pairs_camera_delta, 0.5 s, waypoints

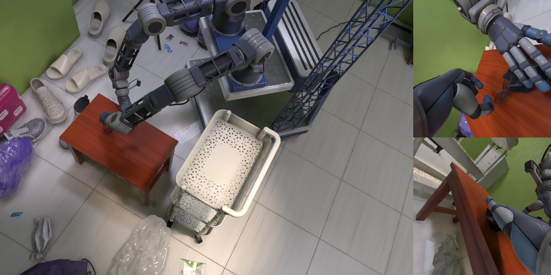R -372 -98 1654, -2 67 74, 25 72 -65, 24, tips 46 87 62, 23 121 82, 3 127 88, -15 110 92. L -443 -57 1544, -28 47 84, 60 77 -23, 10, tips 14 -23 91, 14 -56 91, 5 -36 62, -8 -34 55. Camera 1842, 16 -40 -90

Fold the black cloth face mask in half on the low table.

R: position x=+84 y=-84 z=-11 rotation rx=+10.2 ry=+7.8 rz=+19.6 grip=+1 index index_x=+0 index_y=+0 index_z=+0 middle middle_x=+0 middle_y=+2 middle_z=-2 ring ring_x=+0 ring_y=+11 ring_z=-10 | L: position x=+20 y=-15 z=-9 rotation rx=-2.8 ry=+4.0 rz=+11.4 grip=+1 thumb thumb_x=+0 thumb_y=+0 thumb_z=+0 index index_x=+0 index_y=+0 index_z=+0 middle middle_x=+0 middle_y=+0 middle_z=+0 ring ring_x=+0 ring_y=+0 ring_z=+0
